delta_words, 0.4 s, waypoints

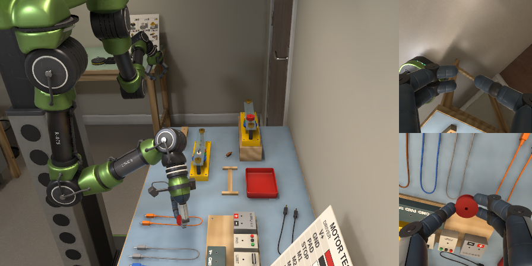R -90 734 747, -1 100 -3, -27 2 96, 25, tips 0 -22 145, 12 20 146, -12 20 146. L -268 710 1789, 0 100 0, 89 0 46, 22, tips 0 20 130, 12 -19 130, -12 -19 131. Base. Camera 851, -3 51 86, 100 5 0

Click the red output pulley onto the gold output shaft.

R right 36 up 11 away 148 ccw 28 close 15t500507498i500495499m500493498 L right 0 open 1t500500500i500500500m500500500 B500500500
